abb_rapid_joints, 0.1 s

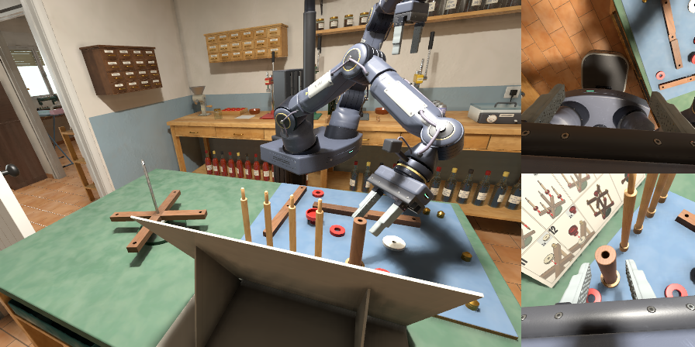R joints -10 62 -46 60 -27 69 -72, 559 -465 139, -24 -67 -70, -94 34 0, 44. L joints -46 27 2 59 -15 108 45, 378 -8 469, 0 0 -100, 0 -100 0, 110. Torso joints 592. Base. Camera 766 -880 459, -74 53 -42, 61 79 -7
T_ROB_R: MoveAbsJ [-10.1,62.2,-45.6,60.3,-27.2,69.1,-71.9], vmax, fine, tool0;
T_ROB_R: g_MoveTo 44.4;
T_ROB_L: MoveAbsJ [-46.0,26.7,2.0,59.4,-15.0,108.5,45.0], vmax, fine, tool0;
T_ROB_L: g_MoveTo 110.0;
Set_torso [592.0];
Set_base [0.0,0.0,0.0];

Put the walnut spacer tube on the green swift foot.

T_ROB_R: MoveAbsJ [-8.7,61.5,-45.6,62.3,-27.7,65.8,-72.3], vmax, fine, tool0;
